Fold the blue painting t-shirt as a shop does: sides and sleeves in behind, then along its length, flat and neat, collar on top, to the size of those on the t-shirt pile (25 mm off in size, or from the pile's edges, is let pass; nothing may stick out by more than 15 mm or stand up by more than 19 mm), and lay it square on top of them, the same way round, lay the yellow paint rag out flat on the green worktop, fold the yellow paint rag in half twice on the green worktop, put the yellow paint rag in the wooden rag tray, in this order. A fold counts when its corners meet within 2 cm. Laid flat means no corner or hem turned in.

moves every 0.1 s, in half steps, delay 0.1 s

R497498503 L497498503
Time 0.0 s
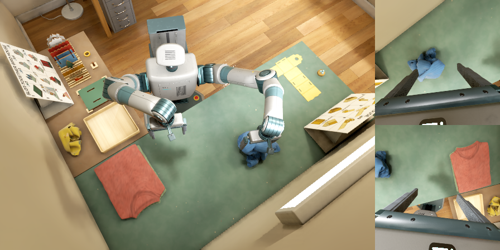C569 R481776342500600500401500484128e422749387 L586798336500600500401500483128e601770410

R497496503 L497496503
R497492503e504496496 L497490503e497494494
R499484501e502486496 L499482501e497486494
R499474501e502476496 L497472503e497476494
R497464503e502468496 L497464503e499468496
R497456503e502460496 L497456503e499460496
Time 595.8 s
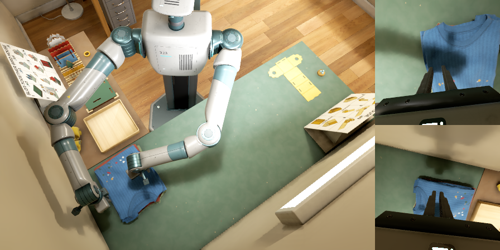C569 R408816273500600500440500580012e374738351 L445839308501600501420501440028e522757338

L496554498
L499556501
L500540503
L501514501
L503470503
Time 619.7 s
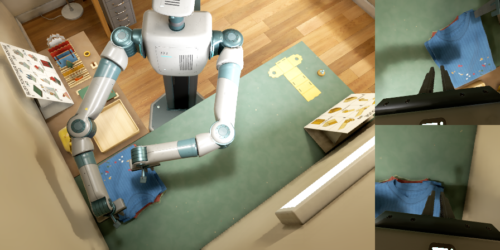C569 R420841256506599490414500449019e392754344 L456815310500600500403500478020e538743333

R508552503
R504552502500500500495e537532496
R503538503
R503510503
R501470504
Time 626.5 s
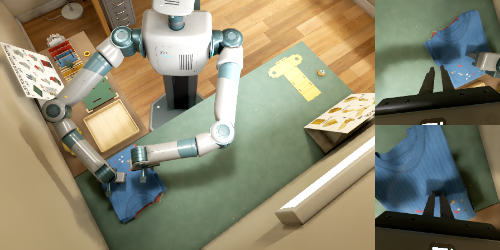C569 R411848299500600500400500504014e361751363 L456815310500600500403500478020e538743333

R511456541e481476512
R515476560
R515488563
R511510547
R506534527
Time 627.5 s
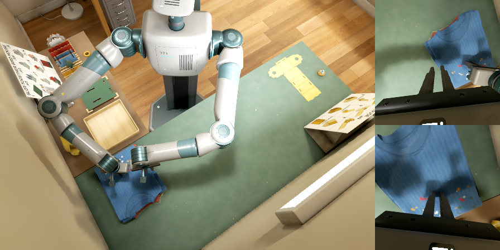C569 R414850310500600500400500504014e357753366 L456815310500600500403500478020e538743333

R493438501e491466503
R458438487
R420454473
R389476464
R381486460
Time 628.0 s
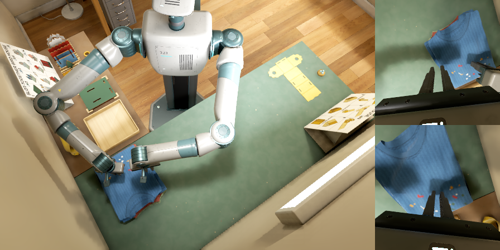C569 R405841308500600500400500504014e352748371 L456815310500600500403500478020e538743333

R416510472
R458532487e504514499
R492550497
R501552501
R503538503
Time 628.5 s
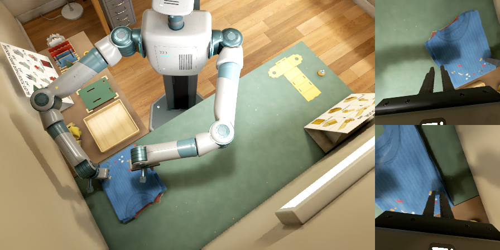C569 R392846303500600500400500504014e351750372 L456815310500600500403500478020e538743333

R500512503
R501472501
R504440499
R513438482
R522456465
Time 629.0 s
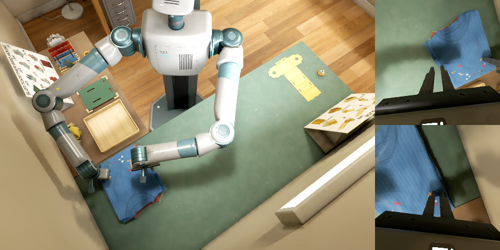C569 R392844303500600500400500504014e351749372 L456815310500600500403500478020e538743333

R530476453e541494453
R529490451
R521512464
R512532483
R504550499
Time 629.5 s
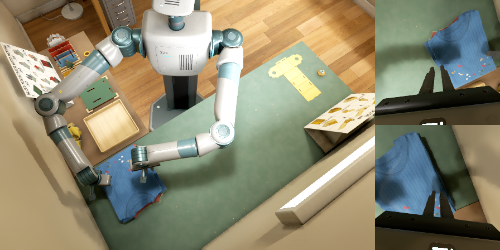C569 R397842293500600500400500504014e358749365 L456815310500600500403500478020e538743333

R503552503
R503536503
R501512501
R501472501
R501438504500502500504
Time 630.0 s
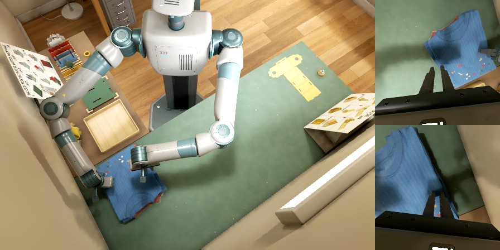C569 R397849293500600500400500504014e359752364 L456815310500600500403500478020e538743333

R492424521500508500500e478460515
R480426540500514500500
R471434554500518500500
R468434557500520500500
R470434556500522500500
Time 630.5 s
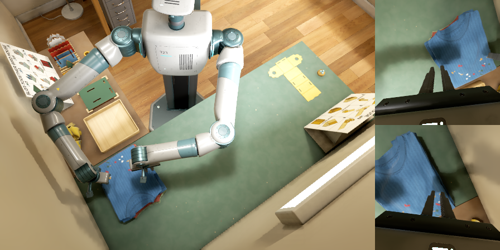C569 R393835300500600500401500512018e350744372 L456815310500600500403500478020e538743333

R471434554501522501505
R471436557503522500500
R471438557503522500500
R470446558501522499500
R468456560500520500503
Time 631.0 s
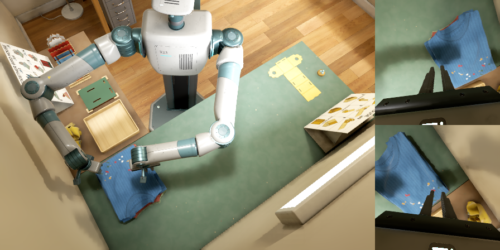C569 R386821312500600500404500530023e341739384 L456815310500600500403500478020e538743333

R467464561500520500500
R468468563500518500504
R468466563503518500500e471484554 Le494502500
R471468560503518500500
R482478542
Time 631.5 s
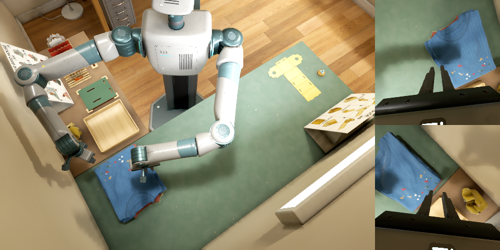C569 R379814324500600500409500541030e334736397 L456815310500600500403500478020e538743333

R492488524
R498496510500502500500
hold
hold
hold
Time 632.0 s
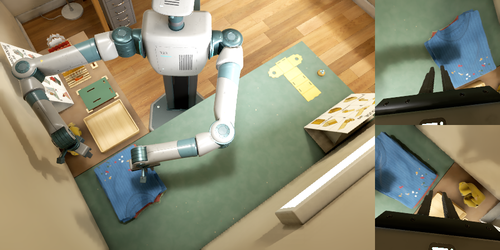C569 R377813328500600500411500545030e333735400 L456815310500600500403500478020e538743333

R498498507500502500500 L505496506
R492502515500504500504 L511494509500500500503
R482504528500506500500 L522492512500502500500
R472506543500510500500 L532490517500502500504
R458508558500514500500 L544488524500504500500
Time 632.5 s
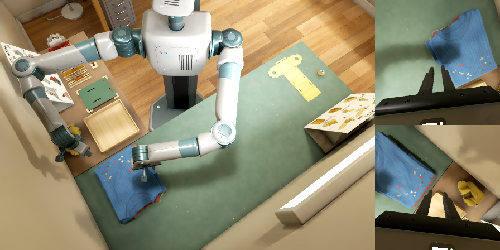C569 R374814332500600500412500548034e331736405 L459815311500600500402500478027e541742333

R447510572500518500500 L555484533500504500505
R438512586500522500500 L567482539501506501500
R430514592501524501505 L573480544501506501504
R427516598501524501500 L578480545500506500500
R426520599501524501496 L578482545501506499504
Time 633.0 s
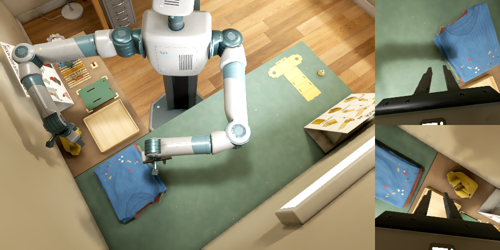C569 R361817349500600500421500561039e325738426 L472811319500600499402499482036e557740332

R423526599500524500500 L578484545501508499500
R422530595500524500500 L579486544
R420536593500522500500 L579492544501506499500
R420538591500522500500 L579500544501506499500
R422542589501522501500 L578506542501508499500
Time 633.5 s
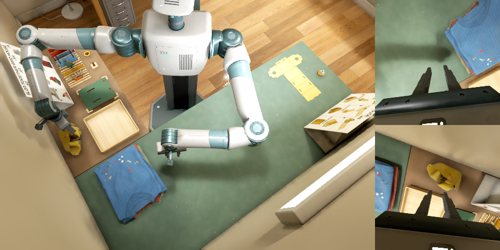C569 R343824369501600500433500574036e324738451 L489809328500600499401500487040e574739335

R425542584501520501500 L578510542503508500500
R437544573501518501500 L578510542
R448546559499514501500 L578512542501506499500
R466542543 L571510538500506500500
R479538528 L561510533500506500500
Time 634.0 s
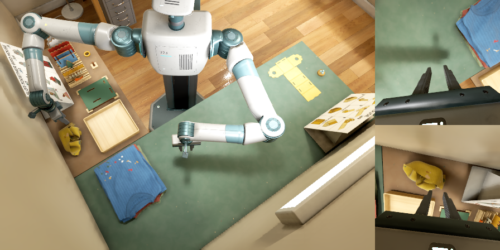C569 R330834384500600500442500582036e326737464 L505811337500600500400500492040e590741339

R491532517 L547506527
R497526511 L537506523501504499500
R498518507 L526504516
R500510506e500510497 L519502512e508502506
L511500509
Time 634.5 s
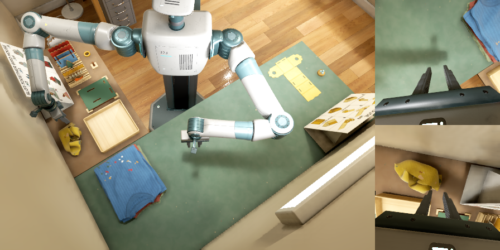C569 R329840386500600500443500582036e326737464 L512813341500600500400500495040e597742343

hold
hold
R501498501
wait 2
R501518501496500496500
R500536500490500493500
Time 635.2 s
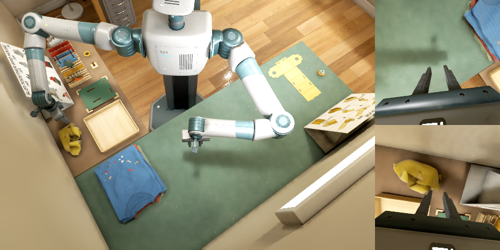C569 R329842386501600499443502582036e326738464 L513813341500600500400500495040e598742343

R499552499485500490500
R499552496483500491500
R500548497488500492500
R501540499
R504536499
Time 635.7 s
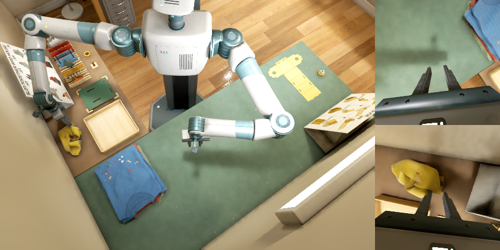C569 R328852386507599490443512581036e326738463 L513813341500600500400500495040e598742343

R503530500
R501520501
hold
hold
R503498503
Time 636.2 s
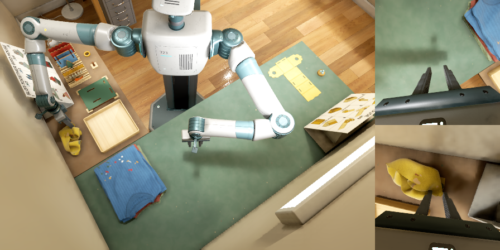C569 R328856385507599490443512581036e326738460 L513813341500600500400500495040e598742343

R503498503500500500493
hold
R503498500500500500493
hold
R503498500500500500493
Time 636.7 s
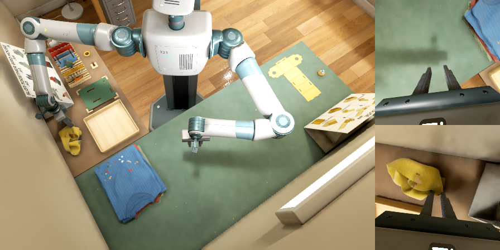C569 R328856385507599490443512581022e326738460 L513813341500600500400500495040e598742343

hold
R501496501500500500494
hold
R501498501500500500493
R503498500
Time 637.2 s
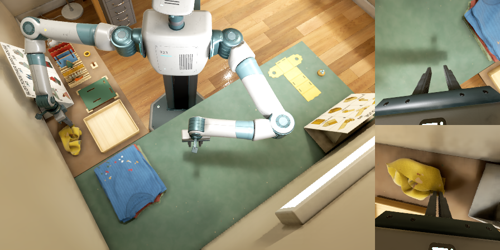C569 R328856385507599490443512581000e326738460 L513813341500600500400500495040e598742343

hold
hold
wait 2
R501478501501500501500
R503460500504500504500e504502513
R503444500505500506500
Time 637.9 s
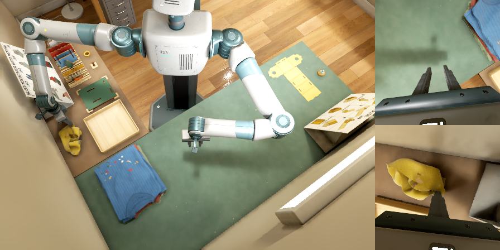C569 R328855385507599491443511581000e326738461 L513813341500600500400500495040e598742343

R504440499505500506500
R506438497507500504500
R509436492507498504500
R512434486506496503500
R513432485506496503500
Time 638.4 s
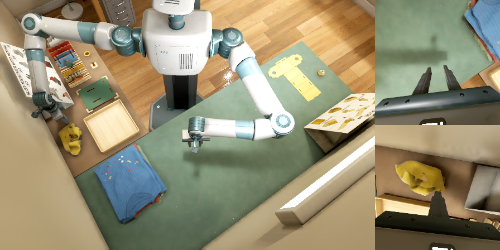C569 R329842384503600495442505581000e326738464 L513813341500600500400500495040e598742343

R513432485506496503500
R515430484504496504500e499504490
R513432485504494504500
R515436486
R510456493504496502500
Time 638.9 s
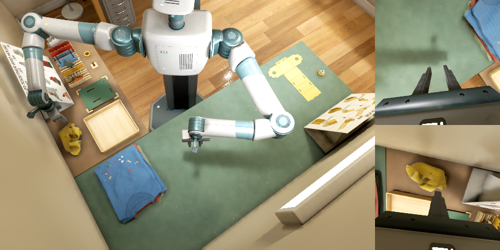C569 R332828380500600499439501579000e326738463 L513813341500600500400500495040e598742343

R506476497
hold
hold
hold
R495510510500502500514
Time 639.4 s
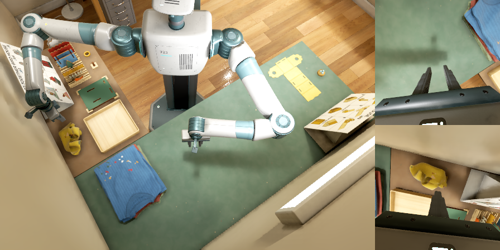C569 R333824379500600500438500579000e326738462 L513813341500600500400500495040e598742343

R489520518500504500520
R485530525500506500500
R485532528499506501510
R485532528499506501500
R485530528500506500500
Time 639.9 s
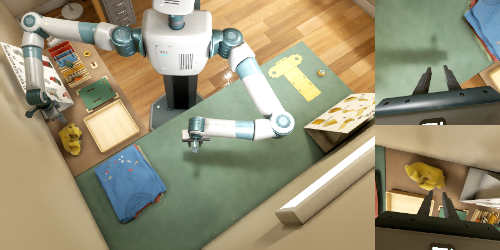C569 R330829383500600500441500581030e327737465 L513813341500600500400500495040e598742343

R486532526
R489536524500502500500e503506506
R489540521
R488542519
R488542522
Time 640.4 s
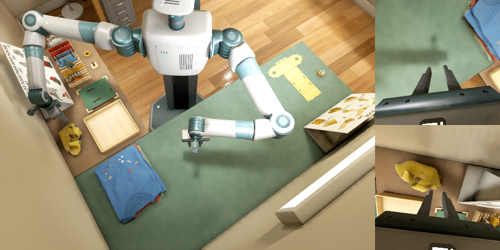C569 R326838388500600500443500582030e327738466 L513813341500600500400500495040e598742343

R489540521
R494528517
hold
hold
hold
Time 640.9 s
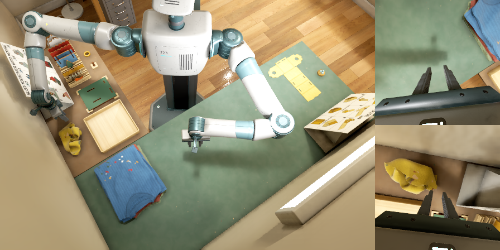C569 R325844391500600500443500582030e327737466 L513813341500600500400500495040e598742343

hold
R500526500
R500554497
R500574497
R500574497
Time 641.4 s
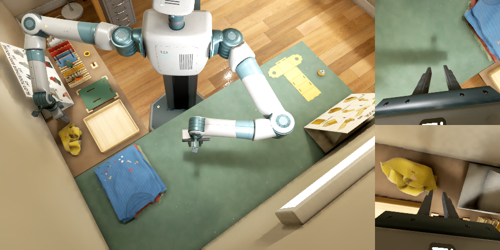C569 R325852390500600500443500582030e326738462 L513813341500600500400500495040e598742343

R500556500
R501536501
R501520501
R501514501
hold
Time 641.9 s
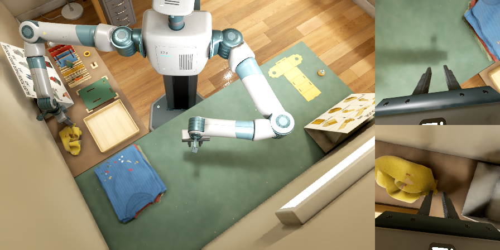C569 R324861390500600500443500582030e325739455 L513813341500600500400500495040e598742343

R501504501500500500495
R503498500
R504496499500500500495
R506496497
R507496496499500501495
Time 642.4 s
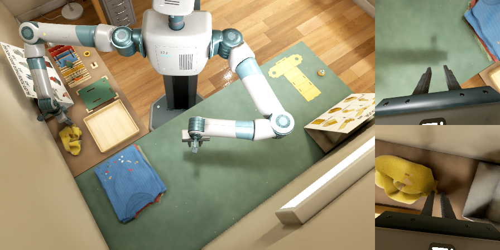C569 R325861390500600500443500582020e325739455 L513813341500600500400500495040e598742343

R506496495
R506496495500500500495
R504496496500500500500
R506498497
R506498497
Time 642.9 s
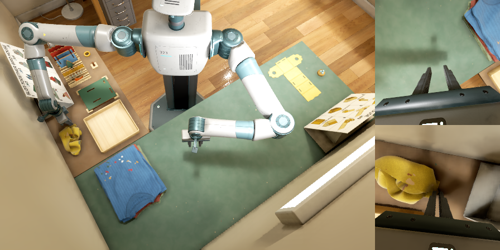C569 R325861388500600500443500582010e325739454 L513813341500600500400500495040e598742343

R507496496500500500490
R506496495
R504496496
hold
hold
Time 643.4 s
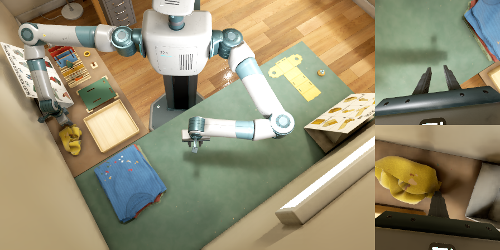C569 R326861387500600500443500582000e325739453 L513813341500600500400500495040e598742343

hold
R500482503
R498468507
R495456510e506498533
R495454510
R495454510
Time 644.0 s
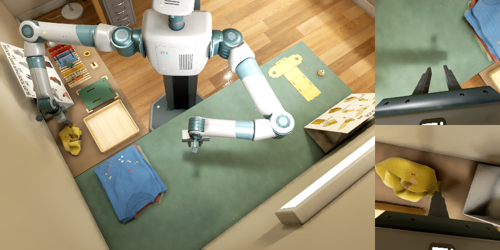C569 R325855388500600500443500582000e325739458 L513813341500600500400500495040e598742343

R497456508
R498468507
hold
hold
hold
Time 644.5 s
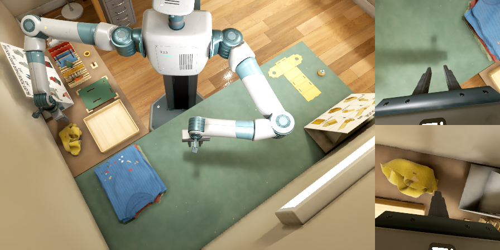C569 R325850389500600500443500582000e326738462 L513813341500600500400500495040e598742343

hold
R500504500499500499514
R500510500496500498527
R500516500494500497500
R499516501494500497512
R497516500494500497500
R499514499
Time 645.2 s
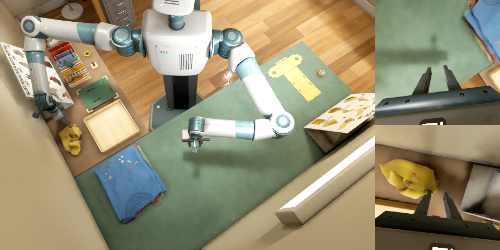C569 R324853389502600498443503582040e326738462 L513813341500600500400500495040e598742343

R500518500
R503520500499500499500
R501522501
R501522501
R501520501
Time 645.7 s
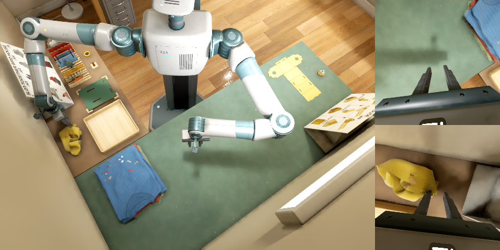C569 R324857388503600496443505582040e325739459 L513813341500600500400500495040e598742343

R503518503
R501516501
R501514501
hold
R503504503499500501495
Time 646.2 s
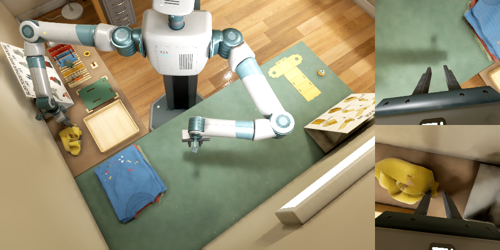C569 R324862388503600496443505582040e325739456 L513813341500600500400500495040e598742343

R504500502
R504498499500500500494
hold
R503498497500500500494
R504498499
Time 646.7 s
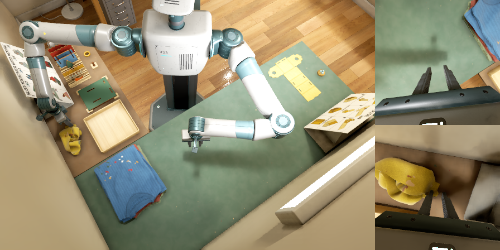C569 R324862388503600496443505582022e325739456 L513813341500600500400500495040e598742343

R506498497500500500495
hold
R504498499500500500494
R504498499
R504498499500500500496
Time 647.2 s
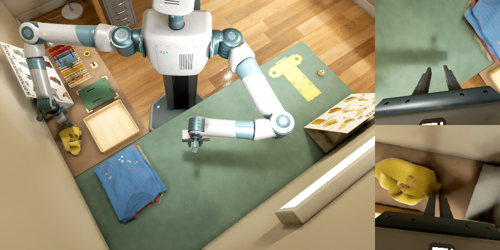C569 R325862387503600496443505582012e325739455 L513813341500600500400500495040e598742343

R504496496
R504496496500500500495
R504496496
R506498497
hold
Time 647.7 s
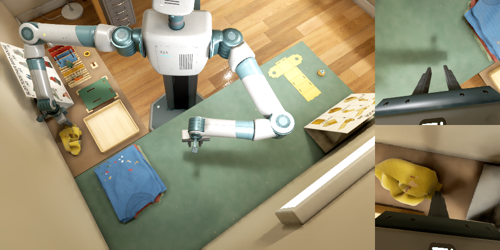C569 R325862386503600496443505582000e325739454 L513813341500600500400500495040e598742343

hold
hold
R498482504501500501500
R496470507503500503514e504502519
R494472508
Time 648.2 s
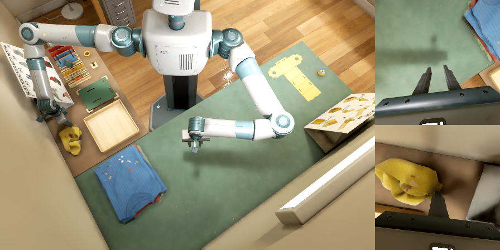C569 R325860387503600497443504582000e325739455 L513813341500600500400500495040e598742343

R497482508501500501527
R498494510
R497496508500500500513
R497496508
R497496508
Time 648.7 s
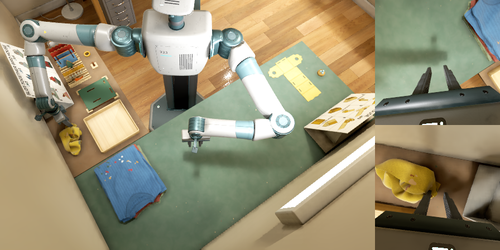C569 R324858388502600497443503582040e325739458 L513813341500600500400500495040e598742343

R498504507
R500514506
R501524504
R501524501
R501516501
